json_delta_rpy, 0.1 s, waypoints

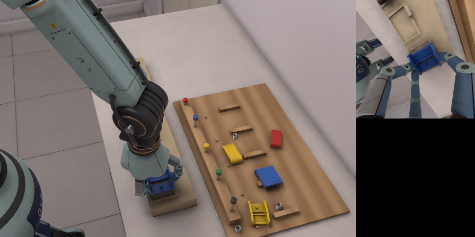R 322 -86 73, 1 11 -99, 54 -83 -9, 38, tips 0 -11 146, 51 29 147, -9 4 146. Base. Camera 273 -580 794, 16 67 -73, 97 -23 0

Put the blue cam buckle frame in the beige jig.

{"arm": {"position": {"x": -0.3, "y": 0.1, "z": -9.8}, "rotation": {"roll": 0.3, "pitch": 1.0, "yaw": -0.2}, "grip": 0.17, "thumb": {"thumb_x": 0.0, "thumb_y": 1.3, "thumb_z": -0.6}, "index": {"index_x": -5.3, "index_y": -3.2, "index_z": -0.2}, "middle": {"middle_x": 2.8, "middle_y": -0.2, "middle_z": -1.3}}, "base": {"forward": 0.0, "left": 0.1, "turn_left": 0.0}}
